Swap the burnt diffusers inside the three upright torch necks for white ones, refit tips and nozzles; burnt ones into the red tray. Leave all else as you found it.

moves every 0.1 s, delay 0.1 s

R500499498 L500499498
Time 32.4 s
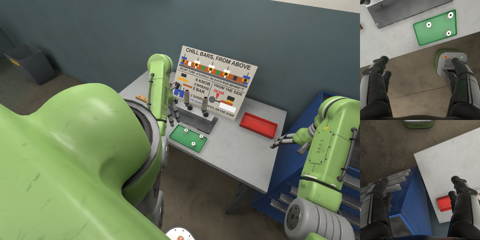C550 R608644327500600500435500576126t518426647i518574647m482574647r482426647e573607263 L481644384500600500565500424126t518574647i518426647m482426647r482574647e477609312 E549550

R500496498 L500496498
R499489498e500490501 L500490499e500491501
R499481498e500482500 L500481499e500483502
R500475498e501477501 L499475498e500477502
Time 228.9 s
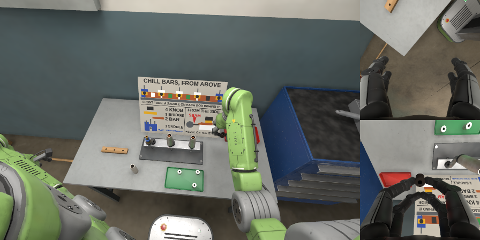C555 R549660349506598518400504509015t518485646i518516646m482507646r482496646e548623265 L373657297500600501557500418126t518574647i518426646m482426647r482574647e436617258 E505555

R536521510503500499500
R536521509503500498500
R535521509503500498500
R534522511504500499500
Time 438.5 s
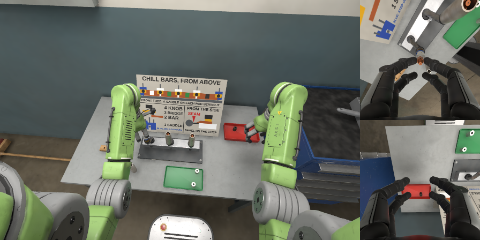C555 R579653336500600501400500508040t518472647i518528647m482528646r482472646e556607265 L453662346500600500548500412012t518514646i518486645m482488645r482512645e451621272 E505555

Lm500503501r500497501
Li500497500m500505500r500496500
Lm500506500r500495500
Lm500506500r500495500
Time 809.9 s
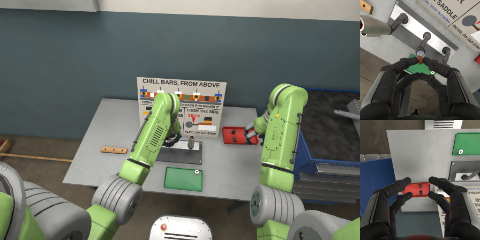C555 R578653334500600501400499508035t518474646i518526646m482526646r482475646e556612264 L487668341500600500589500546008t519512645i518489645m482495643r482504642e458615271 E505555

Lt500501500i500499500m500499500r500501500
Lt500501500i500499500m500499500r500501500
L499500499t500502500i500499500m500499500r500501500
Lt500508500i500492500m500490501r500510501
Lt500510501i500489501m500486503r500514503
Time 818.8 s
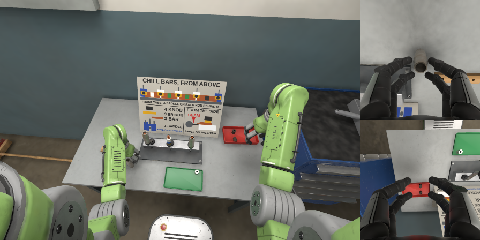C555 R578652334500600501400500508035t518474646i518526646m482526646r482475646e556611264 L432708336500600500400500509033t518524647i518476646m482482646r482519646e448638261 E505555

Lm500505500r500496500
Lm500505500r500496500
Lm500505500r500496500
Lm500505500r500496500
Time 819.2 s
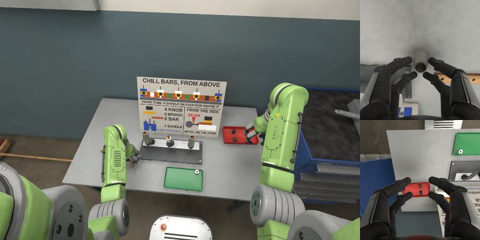C555 R578652334500600501400500508035t518474646i518526646m482526646r482475646e556611264 L432708336500600500400500509033t518524647i518476646m482488647r482514646e448638261 E505555

Lm500505500r500496500
Lm500505500r500496500
Lm500504500r500496500
Lr500495500
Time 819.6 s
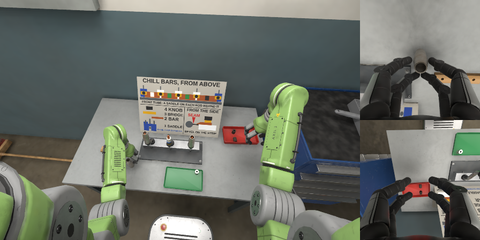C555 R578652334500600501400500508035t518474646i518526646m482526646r482475646e556611264 L432708336500600500400500509033t518524647i518476646m482493647r482509646e448638261 E505555

Lt500499500i500501500m500502499r500499499
Lt500492498i500511497m500512494r500489495
Lt500498500i500502500m500502499r500497499
Lt500501500m500501500r500496500
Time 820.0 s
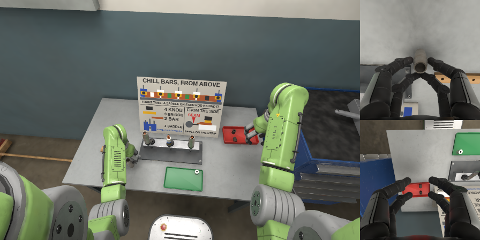C555 R578652334500600501400500508035t518474646i518526646m482526646r482475646e556611264 L432708336500600500400500509027t518521646i518479646m482495646r482507646e448638261 E505555

Lt500494499i500508498m500510496r500491496
Lt500486495i500519493m500520489r500481489
Lt500481493i500525490m500527484r500475485
hold
Li500525490r500475486
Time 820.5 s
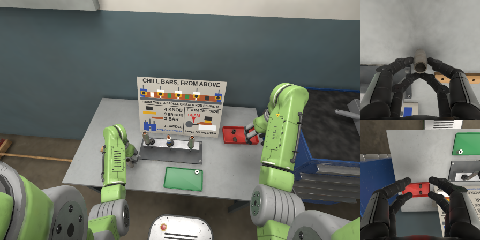C555 R578652334500600501400500508035t518474646i518526646m482526646r482475646e556611264 L432708336500600500400500509024t518520646i518480646m482496646r482506646e448638261 E505555

hold
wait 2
L500495499
L500491500
L499487501
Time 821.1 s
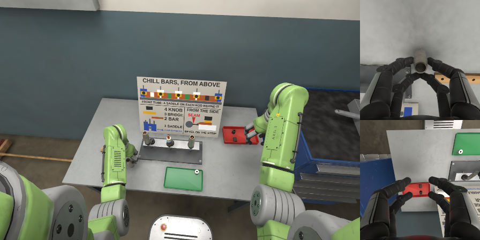C555 R578652334500600501400500508035t518474646i518526646m482526646r482475646e556611264 L432707336500600500400500509024t518520646i518481646m482496646r482506646e448638261 E505555

L497484503
L496481505
L495480508
L495478510
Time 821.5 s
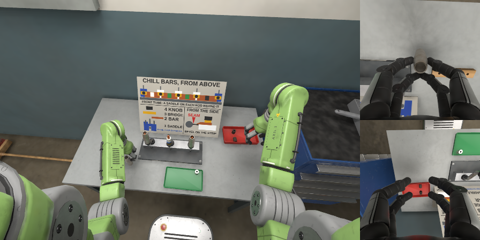C555 R578652334500600501400500508035t518474646i518526646m482526646r482475646e556611264 L431701338500600500400500509024t518520646i518481646m482496646r482506646e447637262 E505555

L495475511
L496473512
L498472512
L499470511
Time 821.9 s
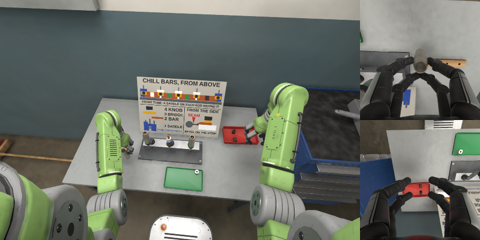C555 R578652334500600501400500508035t518474646i518526646m482526646r482475646e556611264 L429691343500600500400500509024t518520646i518481646m482496646r482506646e446634267 E505555

L500467510
L503465509
L505465509
L508465508
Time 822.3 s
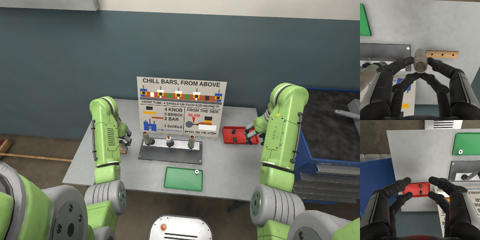C555 R578652334500600501400500508035t518474646i518526646m482526646r482475646e556611263 L430677348500600500400500509024t518520646i518481646m482496646r482506646e445629273 E505555

L512464506
Re500501501 L515464504e503478508
L518464504
L521466503
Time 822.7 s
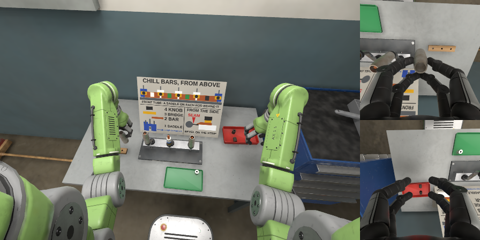C555 R578652334500600501400500508035t518474646i518526646m482526646r482475646e556612263 L434662351500600500400500509024t518520646i518481646m482496646r482506646e446622277 E505555

L525470502
L529473501
L531477500
L533481499
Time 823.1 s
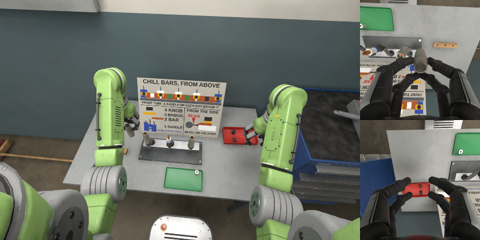C555 R578653334500600501400500508035t518474646i518526646m482526646r482475646e556613264 L445649352500600500400500509024t518520646i518481646m482496646r482506646e449614279 E505555

L535486498
L536490498
L536493498
L534496498
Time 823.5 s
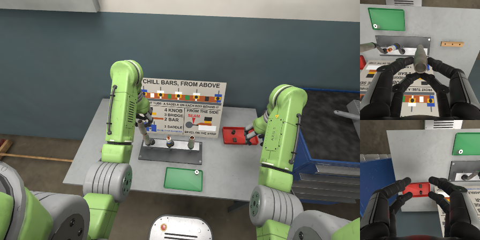C555 R578653334500600501400500508035t518474646i518526646m482526646r482475646e556613264 L460643352499600500400499509024t518520646i518481646m482496646r482506646e453609280 E505555

L532498498
L529501498
L526504497
L523506497
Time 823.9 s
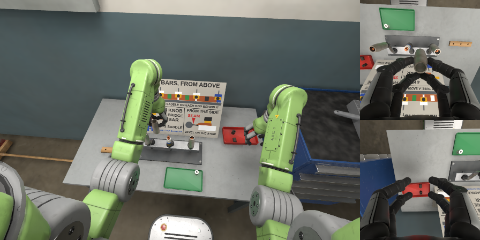C555 R578653334500600501400500508035t518474646i518526646m482526646r482475646e556613264 L475643351499600500400499509024t518520646i518481646m482496646r482506646e458608281 E505555

L519508497
L515509497
L512509497
L507508498
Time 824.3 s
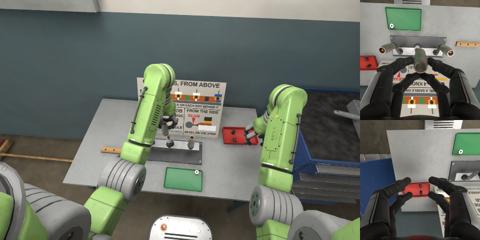C555 R578653334500600501400500508035t518474646i518526646m482526646r482475646e556613263 L484647351500600500400500509023t518520646i518481646m482496646r482506646e461612282 E505555

L503507499
L501505499
Le497483493
Le497481493
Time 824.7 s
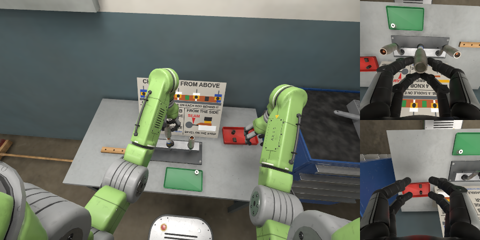C555 R578653334500600501400499508035t518474646i518526646m482526646r482475646e556613263 L486650350500600500400500509023t518520646i518481646m482496646r482506646e461615282 E505555

Le497480493
Le497480493
Le497480493
Le497480493
Le497480493
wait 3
L499500499
hold
L499501500
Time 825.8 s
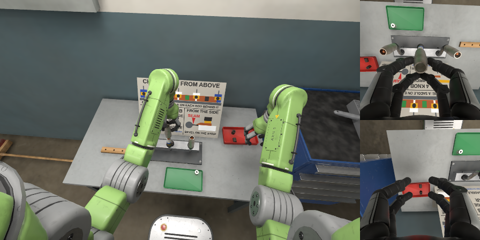C555 R578653334500600501400499508035t518474646i518526646m482526646r482475646e556613264 L486650350500600500400500509023t518520646i518481646m482496646r482506646e461615282 E505555

L498503499e499500499
L498504499e499499498
L499504499e499500498
L500505499e500502499
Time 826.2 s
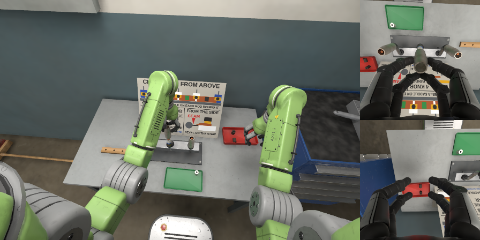C555 R578654334499600501400499508035t518474646i518526646m482526646r482475646e556613263 L485652351500600500400500509023t518520646i518481646m482496646r482506646e461616282 E505555

L500505499e500502499
L499505499e499502498
L499504498e499501498
L499504498e499502498
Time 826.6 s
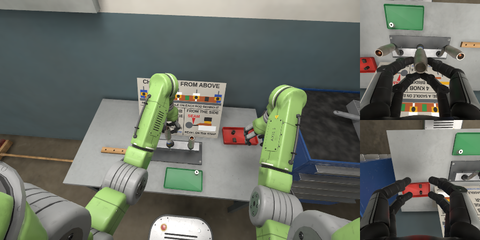C555 R578654334500600501400499508035t518474646i518526646m482526646r482475646e555613263 L485655351500600500400500509023t518520646i518481646m482496646r482506646e461616281 E505555

L500504499e500501499
L499505499e500501499
L499505500
L499505500
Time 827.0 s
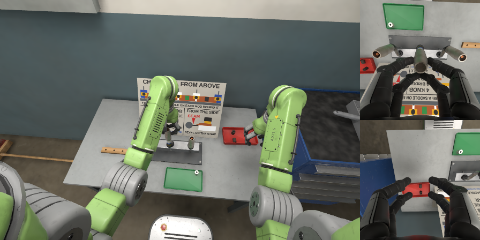C555 R578654334500600501400499508035t518474646i518526646m482526646r482475646e556613263 L485658351500600500400500509023t518520646i518481646m482496646r482506646e461617281 E505555

L500504500
L500505499
L500505499501500500500
L499504498
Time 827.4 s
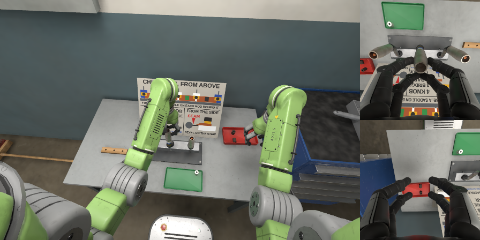C555 R578654334500600501400499508035t518474646i518526646m482526646r482475646e556613263 L485660351500600500400500509023t518520646i518481646m482496646r482506646e461618280 E505555

L499504498
L499504499
L500505499
L500505498
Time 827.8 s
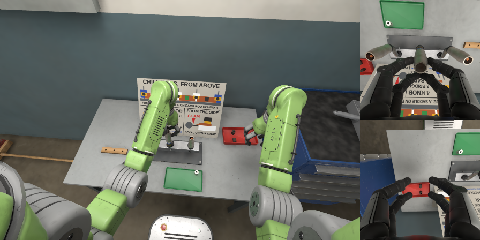C555 R578654334500600501400499508035t518474646i518526646m482526646r482475646e556613263 L485662351500600500400500509023t518520646i518481646m482496646r482506646e461620280 E505555

L500504498
L499504498
L499505499
L499505499
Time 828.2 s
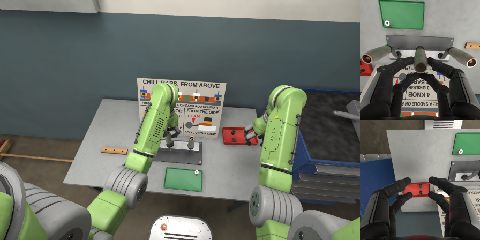C555 R578654334500600501400499508035t518474646i518526646m482526646r482475646e556613263 L485665351500600500400500509023t518520646i518481646m482496646r482506646e460621279 E505555

L500504499
L500505499
L499505499
L499505499
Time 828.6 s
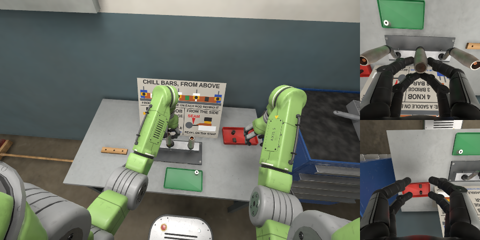C555 R578654334500600501400499508035t518474646i518526646m482526646r482475646e556613263 L486667351500600500400500509023t518520646i518481646m482496646r482506646e460623279 E505555

L499505499
L499504499
L499502499i499523490
L499502499
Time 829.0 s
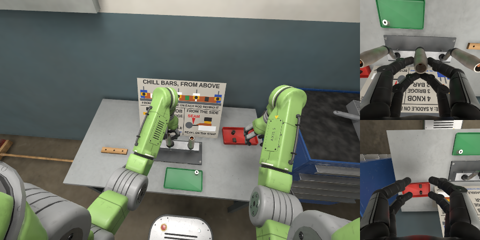C555 R578654334500600501400499508035t518474646i518526646m482526646r482475646e555613264 L485669351500600500400500509023t518520646i518481646m482496646r482506646e460624279 E505555

hold
hold
hold
hold
L500501498t501474487i499535481m500536473r500465475
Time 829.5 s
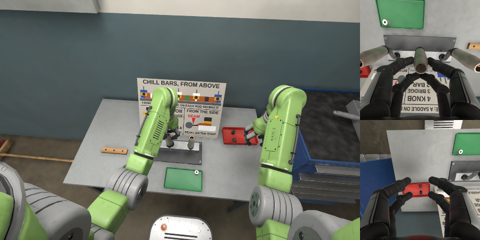C555 R578654334500600501400499508035t518474646i518526646m482526646r482475646e556613264 L485670351500600500400500509023t518520646i518481646m482496646r482506646e460624279 E505555

Lt501467482i499543473m500543464r500458466
L500501497i499543473m500544463r500457465
Li499544472
Li499544472
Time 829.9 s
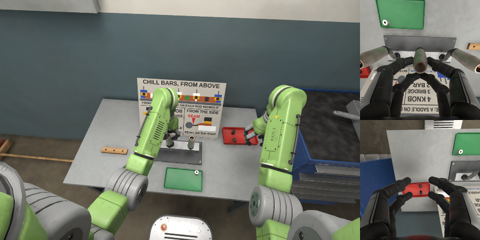C555 R578654334500600501400499508035t518474646i518526646m482526646r482475646e556613264 L486670350500600500400500509022t519519645i518481645m482497646r482506646e460624279 E505555

L499501499
L499502499
hold
L499503498
L500504499
hold
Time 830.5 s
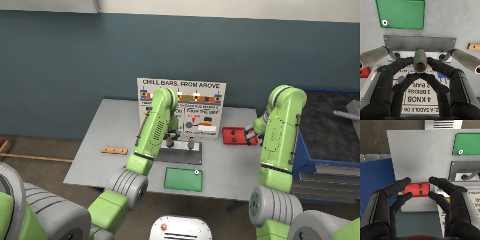C555 R578654334500600501400499508035t518474646i518526646m482526646r482475646e556613264 L485670350500600500400500509022t519519645i518481645m482497646r482506646e460624279 E505555

L499502499
hold
hold
hold
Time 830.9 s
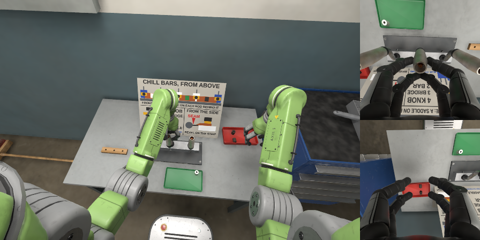C555 R578654334500600501400499508035t518474646i518526646m482526646r482475646e556613264 L485671350500600500400500509022t519519645i518481645m482497646r482506646e460624279 E505555

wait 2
L499502499
L499503499
L499504499
L500504499
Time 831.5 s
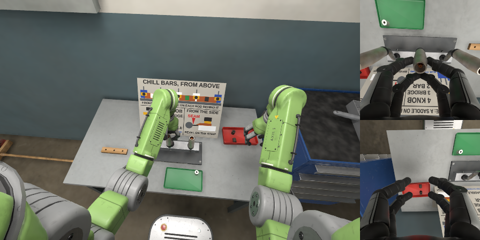C555 R578654334500600501400499508035t518474646i518526646m482526646r482475646e556613264 L485671351500600500400500509022t519519645i518481645m482497646r482506646e460624279 E505555

hold
L499505498
L499506499
hold
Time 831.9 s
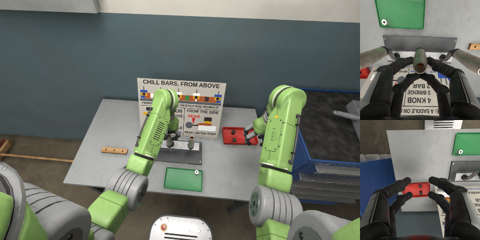C555 R578654334500600501400499508035t518474646i518526646m482526646r482475646e556613264 L486671351500600500400500509022t519519645i518481645m482497646r482506646e460625279 E505555

L499506498
L500507498
hold
L499508497
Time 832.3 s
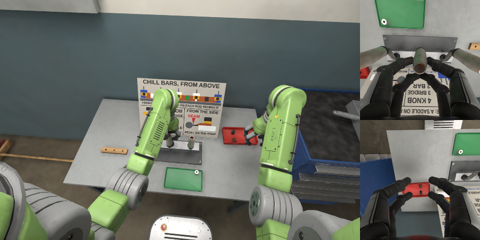C555 R578654334500600501400499508035t518474646i518526646m482526646r482475646e556613264 L486672351500600500400500509022t519518645i518481645m482497646r482506646e460625280 E505555

hold
L499508498i501545472m500543463
Lt499469483i501545471
L500506498i501544472
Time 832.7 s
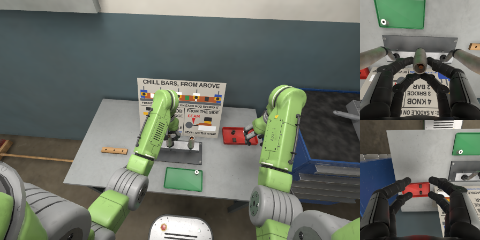C555 R578654334500600501400499508035t518474646i518526646m482526646r482475646e556613264 L486673351500600500400500509022t519518645i518481645m482497646r482506646e460625279 E505555

Li501544472
Li501544472
Li501544472
Li501544472
Li501544472
L499504498i501544472
L499503498i501544472
Li501544472
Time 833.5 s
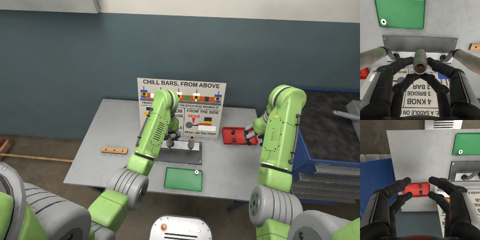C555 R578654334500600501400500508035t518474646i518526646m482526646r482475646e556613264 L486673351500600500400500508022t518519645i518481645m482497646r482506646e460625280 E505555

L499501499i501544472
L499500498i501544472
L499499498i501544472
Li501544471
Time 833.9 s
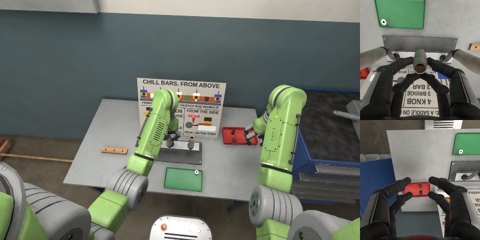C555 R578654334500600501400499508035t518474646i518526646m482526646r482475646e556613264 L485672351500600500400500508022t518519645i518481645m482497646r482506646e460625279 E505555

L499499499i501544471
Li501544471
Li501544471
Li501545471
Li501545471
Li501545471
Li501545471
Li501545471
Li501545471
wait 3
L499498498
hold
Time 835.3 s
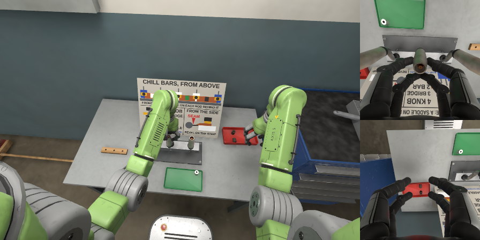C555 R578654334500600501400499508035t518474646i518526646m482526646r482475646e555613263 L485672350500600500400500508022t518519645i518481645m482497646r482506646e460625278 E505555

hold
hold
L500498499
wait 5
Lt500483494i501526489m500525485r500475486
Lt500499500i500501500m500501500r500499500
